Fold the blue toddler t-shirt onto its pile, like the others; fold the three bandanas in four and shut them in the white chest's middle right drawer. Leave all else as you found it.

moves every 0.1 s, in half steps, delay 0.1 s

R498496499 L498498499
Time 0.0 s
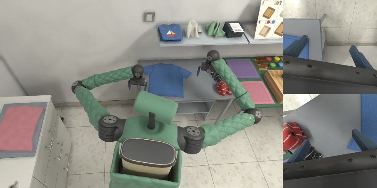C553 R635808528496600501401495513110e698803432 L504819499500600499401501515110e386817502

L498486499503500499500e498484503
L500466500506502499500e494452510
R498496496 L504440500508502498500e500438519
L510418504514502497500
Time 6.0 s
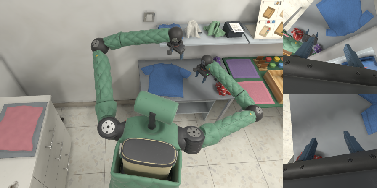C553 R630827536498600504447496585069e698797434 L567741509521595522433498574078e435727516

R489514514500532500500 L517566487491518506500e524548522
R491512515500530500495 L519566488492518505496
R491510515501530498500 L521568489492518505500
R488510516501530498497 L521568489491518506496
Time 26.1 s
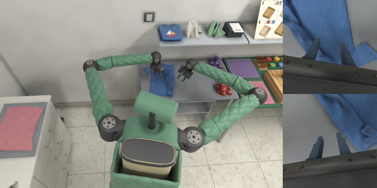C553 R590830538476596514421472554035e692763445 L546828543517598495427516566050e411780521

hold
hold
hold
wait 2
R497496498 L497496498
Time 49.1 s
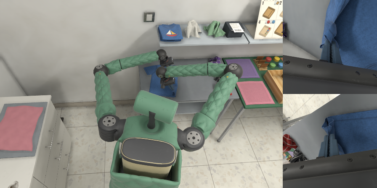C553 R574835516551586493415551511002e656744480 L578827570555582511417555506004e428796524

R479514499496500472500e407476548 L466520502499488471500
R483516501498500473500e406474543 L470522503498488473500
R485520502498500477500e416488537 L471530501498486477500
R486522501498500485500 L471534501499486483500
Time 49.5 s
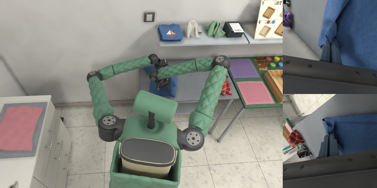C553 R569839516567573491427568509002e636736490 L570832571570570516429571497003e414807519

R489518498499500490500 L480530502498488487500
R494514499500500493500 L488524500499490490500
R497506498500500496500 L494514499
R499500497
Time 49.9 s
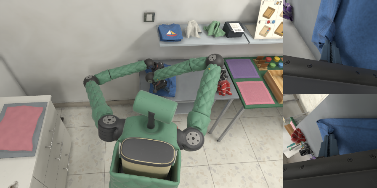C553 R567843517573568490433573509002e627737494 L565838572574564522437577491003e407815514

hold
hold
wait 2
R504498498 L506496499
R506498499
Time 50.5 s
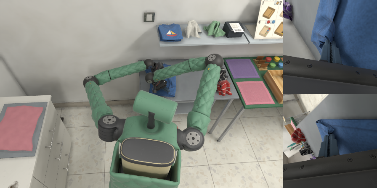C553 R567843516573568490433574509002e626737495 L565838572574564522437577491003e406816513

L504498498
hold
hold
L493496496
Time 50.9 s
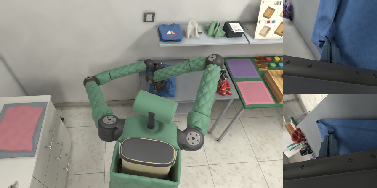C553 R568843517573568490433574509002e626737495 L566838572574564522437577491003e407816514

L486496496
L483496497
L484496495
L484498495
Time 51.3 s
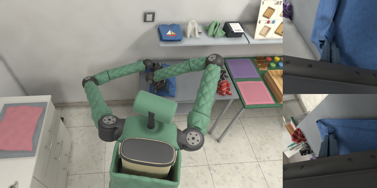C553 R568843517573568490433574509002e626737495 L563838572574564522437577491003e405816513

L484498495
hold
L498496499
hold
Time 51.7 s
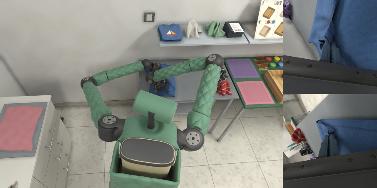C553 R568843517573568490433574509002e626737495 L560838572574564522437577491003e402816511

hold
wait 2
R501494498500500500515 L502496497500500500514e505498503
R497492498500500500518 L498492496500500500519
R479486499 L480488495
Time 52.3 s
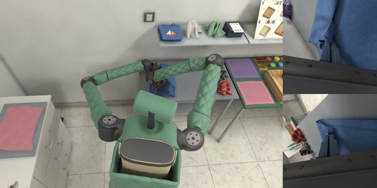C553 R568843517573568490433574509002e626737495 L560838572574564522437577491003e402815511

R464482501501500503503 L462484493499500502515
R461480502501500510500 L461484495498502508500
R468482502502500515500 L471484498497504517500
R476484501503500518500 L481484500497504520500
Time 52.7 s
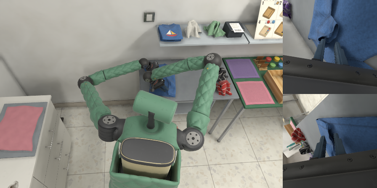C553 R561840517571570490430571509021e624736495 L553836571573566521435575491024e397813510

R476484501502500520504 L481486500497504520500
R476482501502500520500e512502496 L479486499496504518500
R477484500503500518500e512500496 L481484500496504518504
R479482499503500518500e519508495 L483484501497504520500
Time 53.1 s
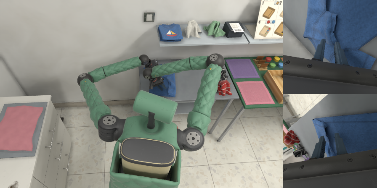C553 R555837518560579491421561510025e627736494 L549834572563575517425565491024e397806512

R482482498503500518503 L487486502497504520500
R484482499502500520500 L489486503496504518500
R487482499502500520500 L491484504496504518500
R489482498502500520500 L492484505497504520500
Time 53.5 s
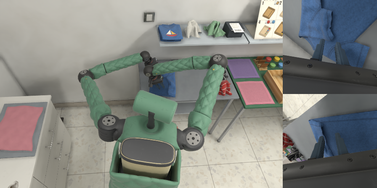C553 R551834518549587493414549511028e632735491 L546831572553584513416554492028e400799514

R493482496503500518500 L495484504497502520500
R496488495 L498490499497502512505
R499494497501500503505
L498498499
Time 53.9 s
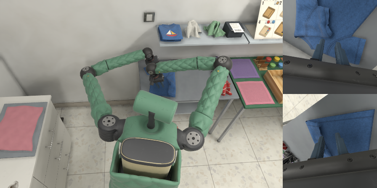C553 R549831518538592494409539511028e638736489 L545829573542590510410543493028e404794517

hold
L501496498500500500497
R502496497500500500497
hold
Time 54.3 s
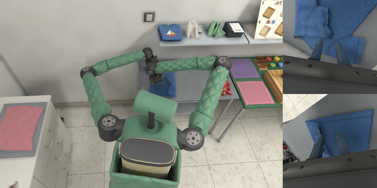C553 R549831518538592494408539511033e638736489 L545829573542590510410543493030e404794517

hold
R501498498
hold
R496500500501500503500 L494498501501498503500
R484500499502500508500 L483498504498494508500e505492503
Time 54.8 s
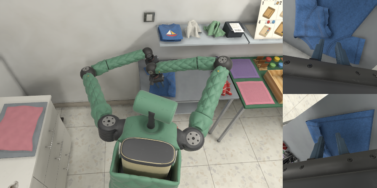C553 R549831518538592494408539511030e638736489 L545830573542590510410543493030e404794517

R471504501503500514497 L472502507494492513503e509486505
R463512503505500519507 L461504509493488519500e509486505
R458518503504500524500 L457512509492486521496e510486506
R458522503503500525500e509540508 L457516509491486523500
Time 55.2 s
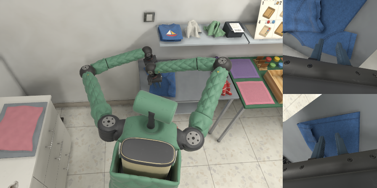C553 R542833519528596496405528512027e639739489 L539832576531595509407532485033e404790517

R463524503503500525497 L460518508490486524496
R467526501503500525500 L466518505490486524500
R471532498504500524500 L471524505491486523500
R473534498504500524500 L475528503492484521500
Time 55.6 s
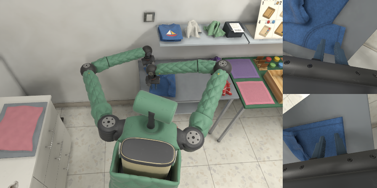C553 R534839520510600499401510513024e642746490 L531837579514599504405515473024e406787518

R479534496504500521500 L481532500493486519500
R486530496502500515500 L488530500495490516500
R493518496502500508500 L494520499496494510500
R498506496502500504500 L497508498
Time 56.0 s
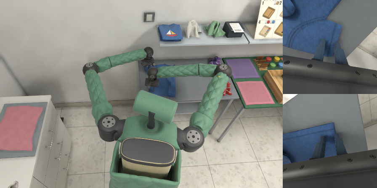C553 R530847520497600501401497513024e645755490 L527845580502600500407502464024e410787520

R499498497
L501496498502500501500
L501496498
hold
